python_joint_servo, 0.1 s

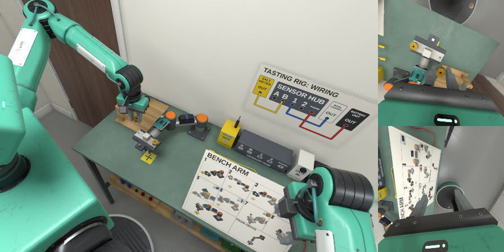R joints 144 79 -122 114 -73 106 -93, 440 -461 367, -1 0 -100, -81 -59 1, 70. L joints 118 43 -113 128 -76 76 106, 437 158 249, 1 1 -100, -45 89 0, 25. Torso joints 697. Base. Camera 140 -346 880, 52 39 -76, 69 -72 10
right.servo_j([2.510, 1.385, -2.136, 1.981, -1.277, 1.844, -1.616])
right.gripper.move(0.070)
left.servo_j([2.068, 0.742, -1.970, 2.229, -1.327, 1.322, 1.856])
left.gripper.move(0.025)
torso.move(0.697)
base.move(0.000, 0.000, 0.000)

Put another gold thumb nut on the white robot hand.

right.servo_j([2.511, 1.386, -2.135, 1.982, -1.276, 1.845, -1.615])
left.servo_j([2.015, 0.715, -2.025, 2.246, -1.411, 1.250, 1.981])
left.gripper.move(0.000)
